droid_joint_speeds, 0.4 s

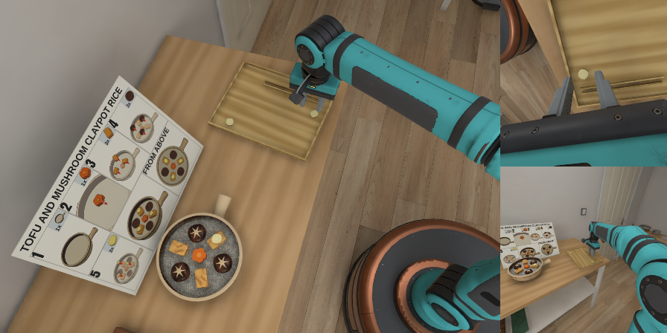R joints 34 1 99 0 79 64, 566 -339 92, 1 0 -100, 99 -14 1, 34. Camera 528 192 898, 17 -37 -91, -97 -25 -8

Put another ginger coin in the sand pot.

[0.03, 0.04, 0.14, -0.01, -0.18, 0.02, 0.69]
